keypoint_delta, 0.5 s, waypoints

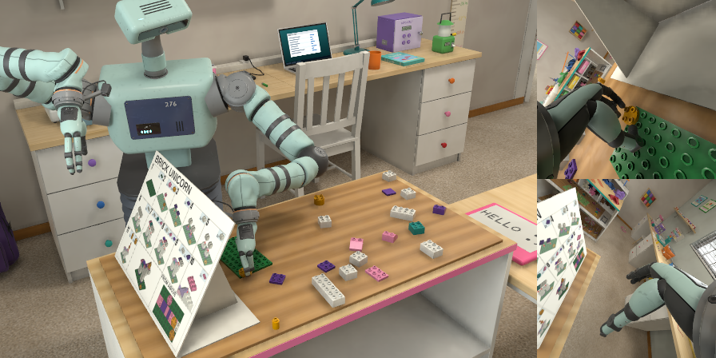R -425 465 1054, 0 100 -3, 15 -3 -99, 81, tips 13 -10 103, 18 89 104, 3 89 105. L -84 775 1059, 0 100 -2, -16 2 99, 23, tips 13 -15 90, 13 -64 92, 6 -37 62. Base. Camera 797, -2 45 89, 100 4 0

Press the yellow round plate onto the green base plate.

R500500500t500500500 L500503500501499491498499509t501492500i501509500m500500500 B500500500
